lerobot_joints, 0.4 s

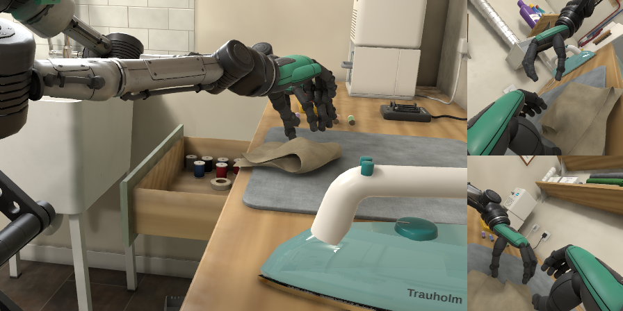R joints 79 22 -84 84 -143 14 -142, 604 148 286, 38 51 -77, 46 62 63, 42, tips 15 18 124, 21 75 125, 4 75 126, -12 76 121, -27 77 109. L joints 39 46 -24 78 111 -53 -67, 607 234 219, 32 -44 -84, -47 70 -55, 70, tips 15 -5 125, 21 -91 125, 4 -90 126, -13 -91 122, -27 -91 108. Torso joints 245. Camera 607 -720 471, -13 94 -31, 99 15 3
{"right_j1.pos": 79.3, "right_j2.pos": 21.6, "right_j3.pos": -84.0, "right_j4.pos": 84.0, "right_j5.pos": -142.6, "right_j6.pos": 14.0, "right_j7.pos": -142.3, "right_grip.pos": 44, "right_thumb_x.pos": 14.8, "right_thumb_y.pos": 18.3, "right_thumb_z.pos": 124.5, "right_index_x.pos": 20.8, "right_index_y.pos": 75.3, "right_index_z.pos": 125.5, "right_middle_x.pos": 3.6, "right_middle_y.pos": 75.0, "right_middle_z.pos": 125.5, "right_ring_x.pos": -12.3, "right_ring_y.pos": 75.6, "right_ring_z.pos": 121.3, "right_little_x.pos": -27.5, "right_little_y.pos": 77.3, "right_little_z.pos": 109.4, "left_j1.pos": 39.1, "left_j2.pos": 46.0, "left_j3.pos": -24.5, "left_j4.pos": 78.0, "left_j5.pos": 111.0, "left_j6.pos": -53.4, "left_j7.pos": -67.0, "left_grip.pos": 73, "left_thumb_x.pos": 14.6, "left_thumb_y.pos": -5.4, "left_thumb_z.pos": 124.7, "left_index_x.pos": 21.0, "left_index_y.pos": -90.6, "left_index_z.pos": 125.4, "left_middle_x.pos": 3.8, "left_middle_y.pos": -90.3, "left_middle_z.pos": 125.6, "left_ring_x.pos": -12.6, "left_ring_y.pos": -91.2, "left_ring_z.pos": 122.0, "left_little_x.pos": -27.4, "left_little_y.pos": -90.6, "left_little_z.pos": 108.3, "t1.pos": 245.1}

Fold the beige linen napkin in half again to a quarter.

{"right_j1.pos": 79.3, "right_j2.pos": 21.5, "right_j3.pos": -84.0, "right_j4.pos": 84.0, "right_j5.pos": -142.6, "right_j6.pos": 14.0, "right_j7.pos": -142.3, "right_grip.pos": 44, "right_thumb_x.pos": 14.9, "right_thumb_y.pos": 17.7, "right_thumb_z.pos": 124.4, "right_index_x.pos": 20.8, "right_index_y.pos": 75.3, "right_index_z.pos": 125.5, "right_middle_x.pos": 3.6, "right_middle_y.pos": 75.1, "right_middle_z.pos": 125.5, "right_ring_x.pos": -12.3, "right_ring_y.pos": 75.2, "right_ring_z.pos": 121.3, "right_little_x.pos": -27.4, "right_little_y.pos": 77.4, "right_little_z.pos": 109.3, "left_j1.pos": 38.6, "left_j2.pos": 46.3, "left_j3.pos": -24.2, "left_j4.pos": 78.3, "left_j5.pos": 111.3, "left_j6.pos": -53.5, "left_j7.pos": -67.2, "left_grip.pos": 81, "left_thumb_x.pos": 15.6, "left_thumb_y.pos": 1.9, "left_thumb_z.pos": 123.9, "left_index_x.pos": 21.0, "left_index_y.pos": -90.8, "left_index_z.pos": 125.3, "left_middle_x.pos": 3.9, "left_middle_y.pos": -90.5, "left_middle_z.pos": 125.6, "left_ring_x.pos": -12.5, "left_ring_y.pos": -91.4, "left_ring_z.pos": 122.0, "left_little_x.pos": -27.4, "left_little_y.pos": -90.6, "left_little_z.pos": 108.3, "t1.pos": 245.0}
